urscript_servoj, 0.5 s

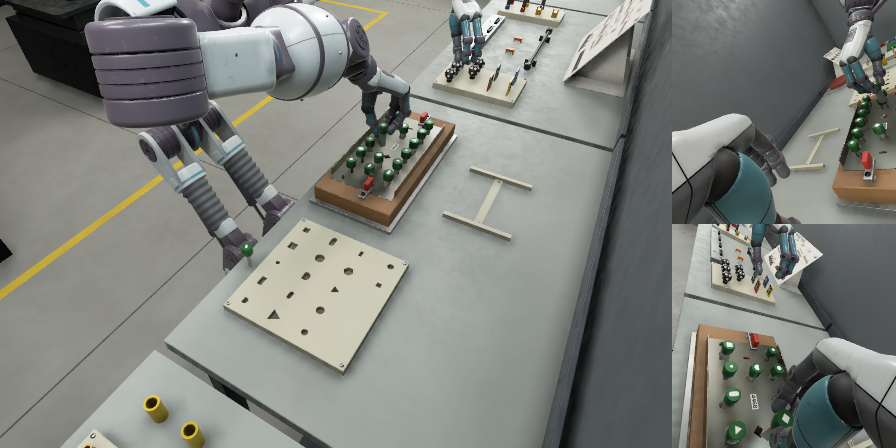R joints 146 32 -108 135 68 -47 58, 495 101 990, 1 1 -100, 53 85 1, 14, tips 21 39 153, 33 74 155, 9 71 154. L joints 147 111 -107 119 -54 53 133, 523 485 1028, 29 -29 -91, -64 65 -41, 50, tips 21 -23 154, 30 -93 154, 6 -93 154. Torso joints 372. Base. Camera 925 -700 1567, -41 57 -71, 82 58 0
servoj([2.5403, 0.5572, -1.8824, 2.3597, 1.1944, -0.8234, 1.0072]) # right
rq_move(226) # right
set_thumb([0.021, 0.039, 0.153]) # right
set_index([0.033, 0.074, 0.155]) # right
set_middle([0.009, 0.071, 0.154]) # right
servoj([2.5733, 1.9301, -1.8660, 2.0731, -0.9429, 0.9237, 2.3241]) # left
rq_move(148) # left
set_thumb([0.021, -0.023, 0.154]) # left
set_index([0.030, -0.093, 0.154]) # left
set_middle([0.006, -0.093, 0.154]) # left
set_torso([0.372])
set_base([0.000, 0.000, 0.0000])

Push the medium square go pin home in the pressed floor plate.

servoj([2.4736, 0.5192, -1.9003, 2.3437, 1.0774, -0.8310, 1.0796]) # right
rq_move(254) # right
set_thumb([0.023, 0.056, 0.148]) # right
set_index([0.032, 0.065, 0.152]) # right
set_middle([0.008, 0.063, 0.150]) # right
servoj([2.5741, 1.9314, -1.8675, 2.0731, -0.9410, 0.9223, 2.3216]) # left
rq_move(149) # left
set_base([0.000, 0.000, -0.0002])
